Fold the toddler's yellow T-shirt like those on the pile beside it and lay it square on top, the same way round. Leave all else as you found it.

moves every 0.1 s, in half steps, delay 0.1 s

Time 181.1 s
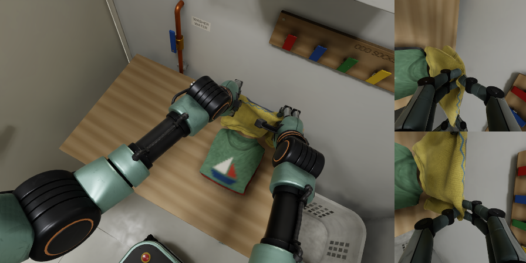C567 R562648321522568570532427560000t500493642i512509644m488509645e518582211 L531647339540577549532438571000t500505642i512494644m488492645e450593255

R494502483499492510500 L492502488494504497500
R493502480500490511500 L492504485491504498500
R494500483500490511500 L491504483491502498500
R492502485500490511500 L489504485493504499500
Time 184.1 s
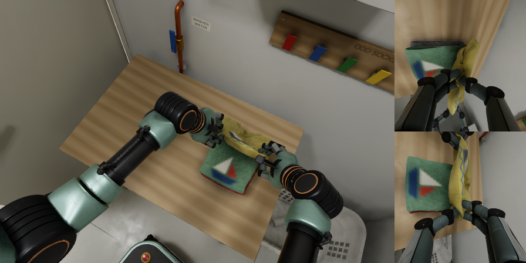C567 R550661299487580559540450577000t500493642i512509644m488509645e517594199 L519660317547586519538461584000t500505642i512494644m488492645e437602248

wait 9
R499496499
hold
R495500493 L495502493497500500500
R492510485497500500500 L491510486496500502500
R488516478494502500500 L488518481494500500500
R488516478493502502500 L488518478494500500500
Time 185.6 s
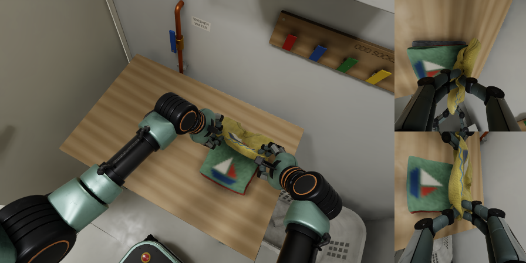C567 R549663297487581557541452577000t500493642i512509644m488509645e516595197 L518662315547587516538464585000t500505642i512494644m488492645e437603247

R486518477493500502500 L486518477494500500500
R488518478494500503500 L486520477493500502500
R488518475494500503500 L488520478
R489518476494500503500 L488518478496500502500
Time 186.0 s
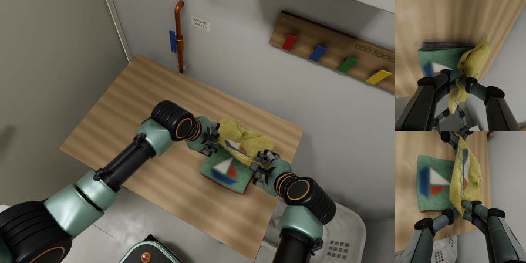C567 R547666294486583554542455579000t500493642i512509644m488509645e515597196 L516666311546588513538467587000t500505642i512494644m488492645e435604245

R488520475494500500500 L489520476493502502500
R488520478494502500500 L488522478
R486522477493502502500 L486522479494500500500
R488524478493500502500 L485524478494500500500
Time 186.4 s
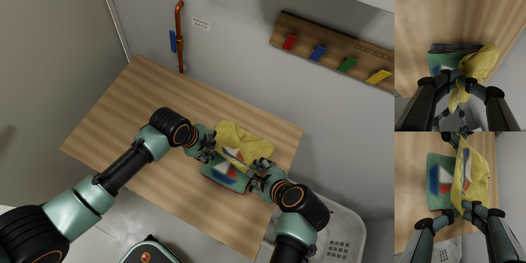C567 R545671289486585551543459581000t500493642i512509644m488509645e513599194 L514671307545589509539471587000t500505642i512494644m488492645e433605243

R486524477493500502500 L488524478494500500500
R488522478493500502500 L488524478
R489520479 L491520481497500500500
R491516483496500502500 L491516483496500502500
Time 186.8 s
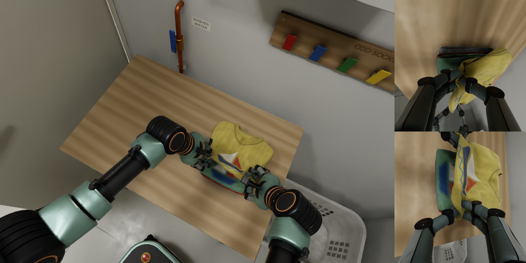C567 R542676285484587546543464583000t500493642i512509644m488509645e512600193 L511676303545589507539474588000t500505642i512494644m488492645e432606241

R494514486 L492514488496500502500
R494512489497500503500 L492514488
R492514488 L494514489497502500500
R492512488497500500500 L492514488496500502500
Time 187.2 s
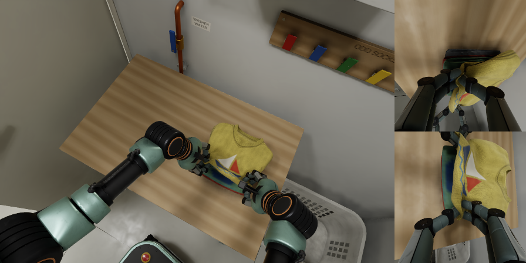C567 R541680282483588544544466583000t500493642i512509644m488509645e512600192 L510680300544589504539476589000t500505642i512494644m488492645e431606241

R494510489497500500500 L494508492
hold
hold
hold
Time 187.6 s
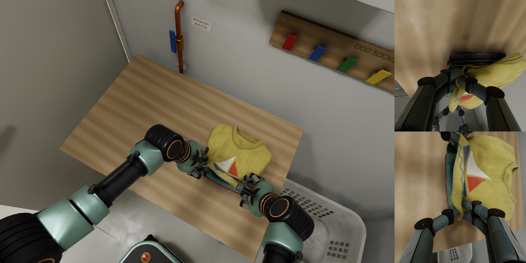C567 R540682281483588543544467584000t500493642i512509644m488509645e512600192 L509682299544590503539478589000t500505642i512494644m488492645e431606241

hold
hold
R498500496
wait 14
R498500496499500501500 L497500494
R497502492497500503500 L495502490497500500500
R495502490497500503500 L494502489496500502500
